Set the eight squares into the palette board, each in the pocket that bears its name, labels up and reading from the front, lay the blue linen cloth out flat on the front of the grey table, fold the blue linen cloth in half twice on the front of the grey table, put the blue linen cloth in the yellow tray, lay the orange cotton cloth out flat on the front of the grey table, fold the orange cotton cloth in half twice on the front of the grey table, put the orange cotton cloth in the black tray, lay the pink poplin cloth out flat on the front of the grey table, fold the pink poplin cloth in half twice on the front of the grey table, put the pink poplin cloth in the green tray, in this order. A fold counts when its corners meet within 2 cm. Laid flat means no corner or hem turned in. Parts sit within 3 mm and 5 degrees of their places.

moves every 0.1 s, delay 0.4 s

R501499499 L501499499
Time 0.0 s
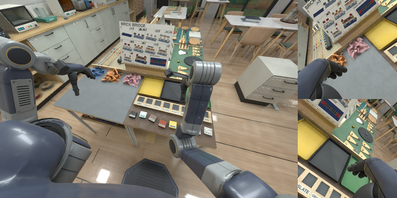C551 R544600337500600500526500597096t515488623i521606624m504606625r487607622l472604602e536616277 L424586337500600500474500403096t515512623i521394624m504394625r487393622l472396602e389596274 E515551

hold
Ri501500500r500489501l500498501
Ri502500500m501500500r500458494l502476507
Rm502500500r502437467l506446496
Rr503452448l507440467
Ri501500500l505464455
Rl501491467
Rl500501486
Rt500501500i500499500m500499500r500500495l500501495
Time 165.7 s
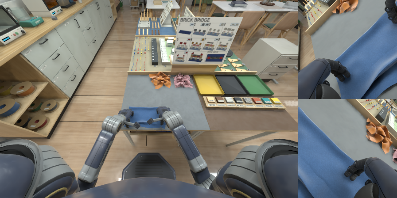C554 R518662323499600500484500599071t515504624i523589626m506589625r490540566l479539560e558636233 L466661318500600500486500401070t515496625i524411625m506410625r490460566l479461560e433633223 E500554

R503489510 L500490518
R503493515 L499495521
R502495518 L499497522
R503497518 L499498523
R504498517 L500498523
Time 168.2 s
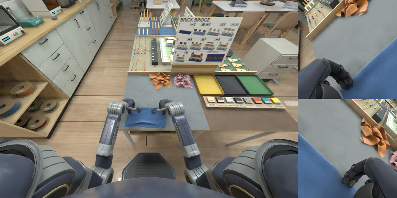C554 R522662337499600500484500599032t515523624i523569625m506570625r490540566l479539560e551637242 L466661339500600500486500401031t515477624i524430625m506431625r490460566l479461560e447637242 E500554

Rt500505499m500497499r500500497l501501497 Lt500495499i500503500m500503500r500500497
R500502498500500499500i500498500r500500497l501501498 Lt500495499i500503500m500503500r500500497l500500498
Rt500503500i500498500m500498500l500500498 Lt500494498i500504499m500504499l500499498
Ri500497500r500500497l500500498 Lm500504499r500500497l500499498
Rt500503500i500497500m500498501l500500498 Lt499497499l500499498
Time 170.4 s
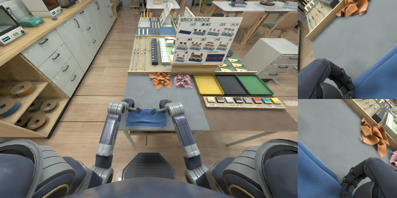C554 R522662337500600500485500599000t516541622i523556624m506554623r490543557l478542552e551637242 L466661339500600500486500401000t516457622i523444624m506446623r490457556l478458551e447637242 E500554

Ri498487495m499490495 Lm500509496
Rt502521490 Li497513495
Lt502480490
Lt502479490
hold
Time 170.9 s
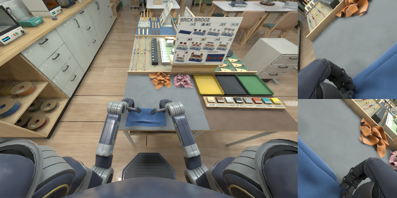C554 R522661337500600500485500599000t516542622i524555624m505553623r489543556l478542551e551637242 L466661339500600500486500401000t516456622i524444625m505448623r490457556l479458551e447637242 E500554

Rm500490495
hold
L500500499
R500496499t502522490i496487495 L500497498
R500492498 L500493496
R500485495 L500486495
R500479493 L501480493
R500477493i498486494 L500476492
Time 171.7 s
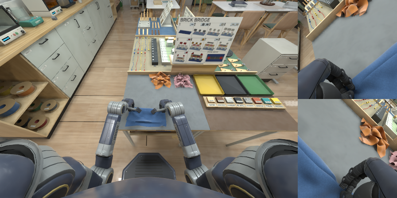C554 R522661337500600500485500599000t516541622i524555625m507553624r489543556l478542551e551637242 L466661339500600500486500401000t516456622i523444625m504449623r490457556l479458551e447637242 E500554

R500476492m498489495 L499474492
R500474492 L499474492
R500472492t502523490 L500475492
R500472490501500500500 L500475491501500500500
R501473489503500501500 L500475490503500499500
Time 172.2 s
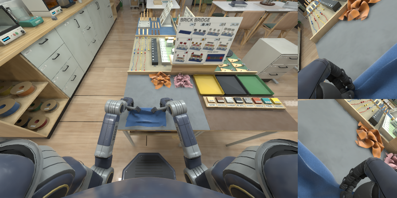C554 R522653335500600500485500599000t516541622i523554625m507553624r489543556l478542551e550637244 L466653336500600500486500401000t516456622i523444625m504449623r490457556l479458551e447637243 E500554

R501474489504500501500t502523489 L500475490504500499500
R501475490505500501500m500489494 L500474490505500499500
R500476490505500501500 L500474489505500499500
R500477489504500500500 L500474487504500500500
R500478489504500500500e493500504 L501475488504500500500
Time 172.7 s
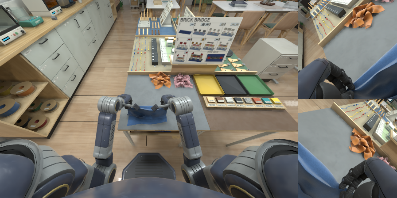C554 R523638330499600503485497599000t516541623i525554625m505552624r489543556l478542551e548637247 L466639331500600502486502401000t516456622i523444625m504449623r490457556l479458551e449637246 E500554

R500479491504500501500 L500478490504500499500
R499484493503500501500 L500484492503500499500m501509496
R500489495502500500500 L500489495502500500500
R500494498 L500494497i498514495m500509495
R500498499
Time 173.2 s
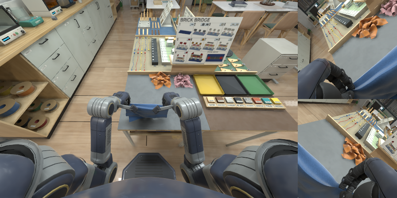C554 R523625325498599512485488598000t516541623i525554625m506552624r489543556l478542551e546637249 L466625326501599511486511402000t516456622i523444625m504449623r490457556l479458551e450637248 E500554

Lt502478490
Li497514494m500509495
hold
Lt502478489m500510495
hold
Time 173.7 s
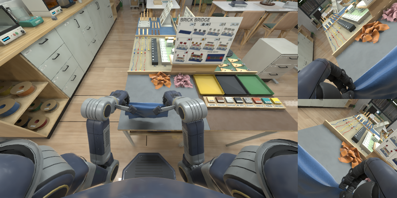C555 R524615320498599515486485598000t516541623i525554625m506552624r489543556l478542551e546632247 L468615320502599515485515402000t516456622i524445625m505450623r490457556l479458551e453632247 E500554

hold
hold
R500499499
hold
hold
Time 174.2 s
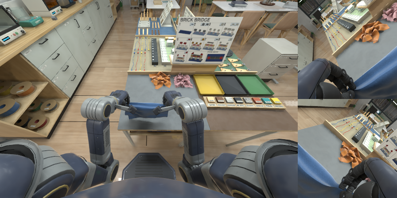C555 R524615320498599515486485598000t516541623i525554625m506552624r489543556l478542551e546632247 L468615320502599515485515402000t517456623i525445625m506450624r490457556l479458551e453632247 E500554

hold
hold
hold
hold
hold
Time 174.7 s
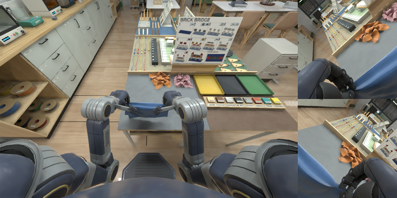C555 R524615320498599515486485598000t516541623i525554625m506552624r489543556l478542551e546632247 L468615320502599515485515402000t517456623i525445625m506450624r490457556l479458551e453632247 E500554

hold
hold
hold
hold
hold
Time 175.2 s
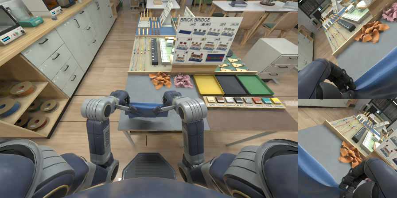C555 R524615320498599515486485598000t516541623i525554625m506552624r489543556l478542551e546632247 L468615320502599515485515402000t517456623i525445625m506450624r490457556l479458551e453632247 E500554

R500500499 L500500499
R500501499 L499501500
R500503500499500500500 L499503501499500500500
R499506500 L500506503
R500508500498500500500 L500508504499500500500
R500509498 L500511502498500500500
R500509498499500500500 L500511501
R499509497499500499500 L500511500499500500500
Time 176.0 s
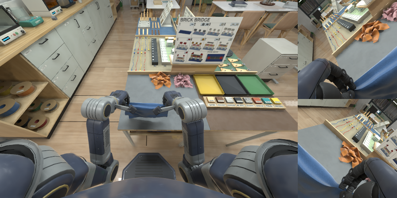C555 R524616320498599514485486598000t516541623i525554625m506552624r489543556l478542551e546632246 L468616321502599514485514402000t517456623i525445625m506450624r490457556l479458551e453632247 E500554

R499509497499500499500 L500511499
R500509497499500500500 L500510499499500501500
R501508498 L501509498
R501506499 L501506498
R500503499 L500504499
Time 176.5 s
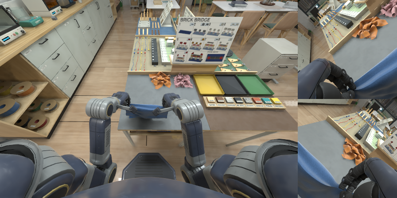C555 R524621319498599511485488598000t516541623i525554625m506552624r489543556l478542551e549633243 L468622322502599511485511402000t517456623i525445625m506450624r490457556l479458551e451633243 E500554

R500501499
R500500499
L500499499
hold
hold
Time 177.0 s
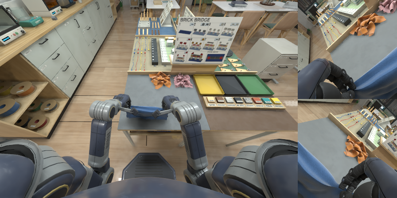C555 R524625319498599510485489598000t516541623i525554625m506552624r489543556l478542551e551633239 L468626322501599510485510402000t517456623i525445625m506450624r490457556l479458551e448633239 E500554

hold
R500501502499500500500 L500501501499500500500
R500503505 L500503504
R501506509498500500500 L500506508498500500500
R501507513498500499500 L500509510497500500500
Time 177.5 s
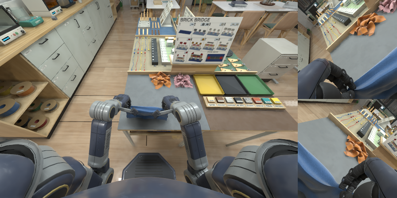C555 R524625319498599510485489598000t516541623i525554625m506552624r489543556l478542551e552633239 L468626322501599510485510402000t517456623i525445625m506450624r490457556l479458551e448633239 E500554

R500508515498500499500 L500509512497500500500
R500509515497500500500 L500508513498500501500
R500509515 L500508513498500501500
R501510516499500500500 L500509514e509499508
R501510516499500499500 L500509514499500500500
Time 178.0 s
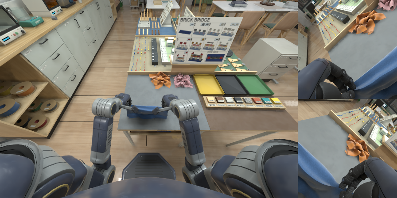C554 R524628323499600508485492599000t516541623i525554625m506552624r489543556l478542551e549633242 L468629325501600507485507401000t517456623i525445625m506450624r490457556l479458551e450633242 E500554

R501510516498500499500 L501510512
R500510515 L500510512499500500500
R500510514499500500500 L500510511498500500500
R500511513 L501510511
R500512513499500500500 L502511511
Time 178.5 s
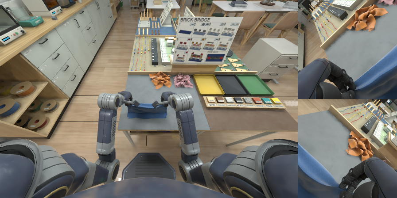C555 R525633332499600503485497599000t516541623i525554625m506553624r489543556l478542551e546632247 L468634333500600503485503401000t517456623i525445625m506450624r490457556l479458551e454632247 E500554

R500513512 L501513510
R501514511 L500514510500500500500
R501515510 L500515509
R500515508 L500514508
R500515507 L499514507
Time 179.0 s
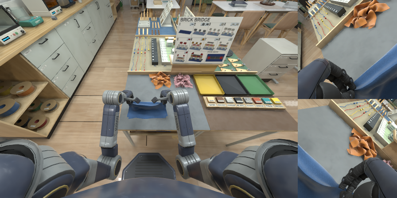C555 R525639340500600500485500599000t516541623i525554625m506553624r489543556l478542551e544631252 L468640340500600500485500401000t517456623i525445625m506450624r490457556l479458551e456632250 E500554

R500515506 L499514507
R500514506 L499513506
R499512506 L500512505
R500508505 L500509504
R500505503 L500505502
